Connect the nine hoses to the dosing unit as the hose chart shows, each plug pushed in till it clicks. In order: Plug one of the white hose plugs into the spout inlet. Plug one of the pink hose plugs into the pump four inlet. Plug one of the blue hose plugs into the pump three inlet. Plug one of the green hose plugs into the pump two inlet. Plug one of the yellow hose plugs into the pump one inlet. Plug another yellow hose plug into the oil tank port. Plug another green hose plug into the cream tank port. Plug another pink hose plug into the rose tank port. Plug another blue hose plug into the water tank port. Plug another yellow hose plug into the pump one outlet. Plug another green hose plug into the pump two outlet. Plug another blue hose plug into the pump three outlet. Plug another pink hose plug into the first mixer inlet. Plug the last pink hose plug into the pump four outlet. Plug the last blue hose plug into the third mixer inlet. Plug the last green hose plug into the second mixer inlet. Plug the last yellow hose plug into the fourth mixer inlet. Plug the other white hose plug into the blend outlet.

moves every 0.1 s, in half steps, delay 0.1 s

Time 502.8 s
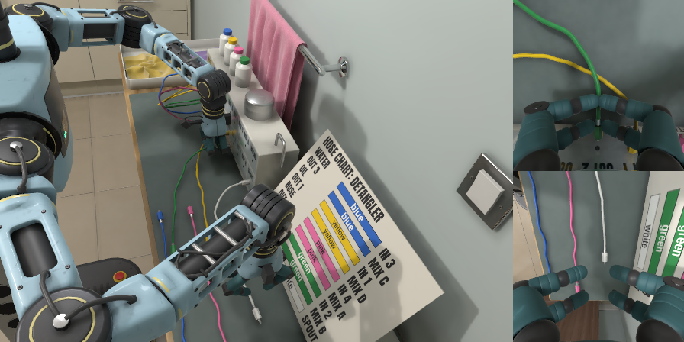C544 R516670348499600499594501534024t519480609i519520609m481520609r481480609e460613295 L488693468503600500468501595000t519507608i519493609m481488609r481511609e427625513

L504494502
hold
L499498502
hold
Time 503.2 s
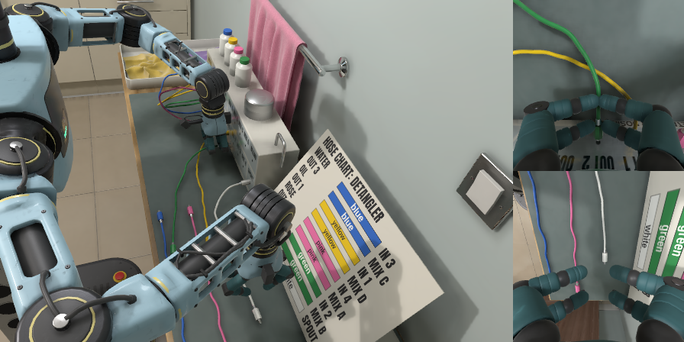C544 R516670348499600499594501534024t519480609i519520609m481520609r481480609e460613295 L489692468506600501468501595000t519507608i519493609m481488609r481511609e426625513

hold
L499500502
L503500504
L505500503
L505500503
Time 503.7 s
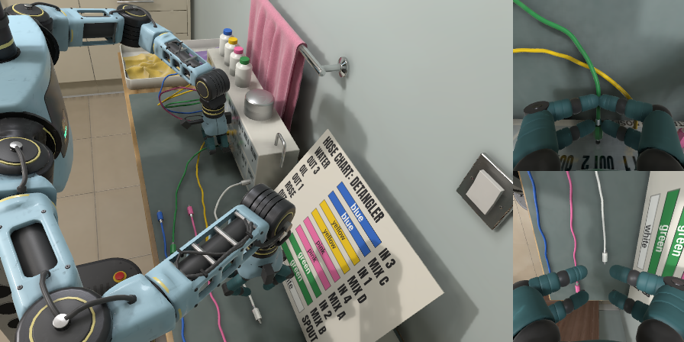C544 R516670348499600499594501534024t519480609i519520609m481520609r481480609e460613295 L490692468506600501468501595000t519507608i519493609m481488609r481511609e426625513

L505498503
L503498504
L503498504
L503500504
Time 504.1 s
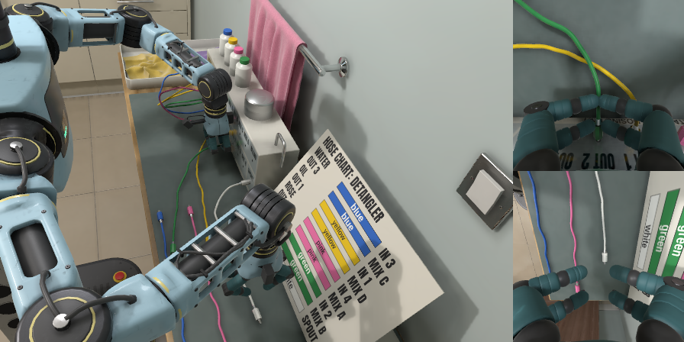C544 R516670348499600499594501534024t519480609i519520609m481520609r481480609e460613295 L491692468506600501468501595000t519507608i519493609m481488609r481511609e427625513

hold
L503500504
hold
L504498502
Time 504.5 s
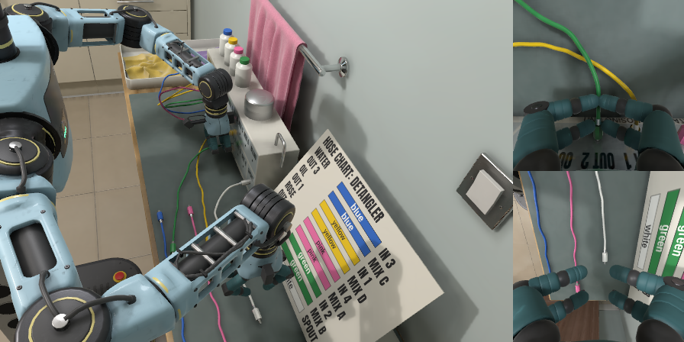C544 R516670348499600499594501534024t519480609i519520609m481520609r481480609e460613295 L491692469506600501468501595000t519507608i519493609m481488609r481511609e427625512

L504498502
L499500502
L497500501
hold
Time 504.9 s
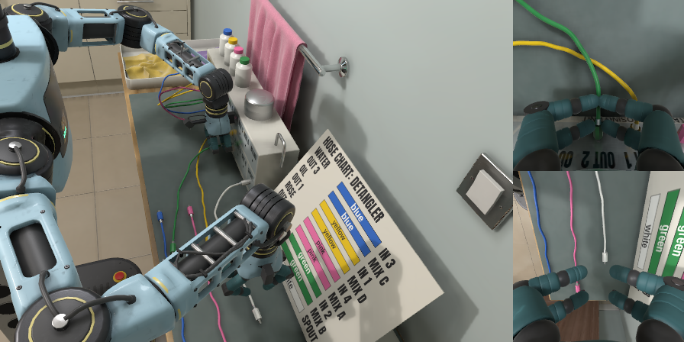C544 R516670348499600499594501534024t519480609i519520609m481520609r481480609e460613295 L491692469507600501468501595000t519507608i519493609m481488609r481511609e427625512

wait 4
Lt500494496i500509493m500511492r500489492
Lt500494495i500510492m500512491
L500498500
L502498501t500496497i500507495m500508494r500492495
